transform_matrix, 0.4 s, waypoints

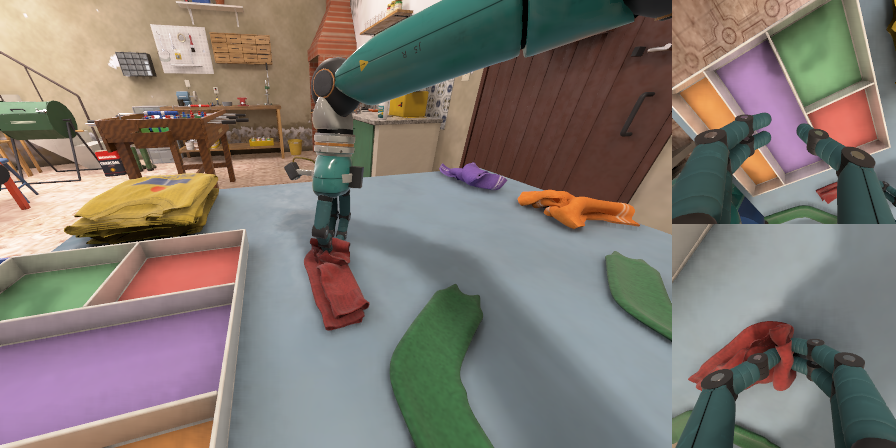R 531 -98 18, -14 9 -99, 83 -54 -17, 7, tips 0 -12 142, 12 13 145, -12 13 144. L 420 241 143, 0 0 -100, 87 -50 0, 27, tips 0 23 146, 12 -22 147, -12 -22 147. Base. Head -14 29. Camera 196 -23 243, 85 -22 -48, -25 -97 0
right matrix: 0.546 0.826 -0.138 0.531 0.838 -0.539 0.090 -0.098 0.000 -0.165 -0.986 0.018; gripper: 0.007; thumb: 0.000 -0.012 0.142; index: 0.012 0.013 0.145; middle: -0.012 0.013 0.144
left matrix: 0.498 0.867 -0.003 0.420 0.867 -0.498 -0.002 0.241 -0.003 -0.001 -1.000 0.143; gripper: 0.027; thumb: 0.000 0.023 0.146; index: 0.012 -0.022 0.147; middle: -0.012 -0.022 0.147
base: 0.000 0.000 0.000
head: -0.251 0.498

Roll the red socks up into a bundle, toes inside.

right matrix: 0.545 0.827 -0.137 0.529 0.838 -0.538 0.088 -0.096 -0.001 -0.163 -0.987 0.016; gripper: 0.000; thumb: 0.000 -0.009 0.142; index: 0.012 0.009 0.144; middle: -0.012 0.009 0.144
left matrix: 0.498 0.867 -0.002 0.420 0.867 -0.498 -0.002 0.241 -0.003 -0.001 -1.000 0.143; index: 0.012 -0.022 0.146
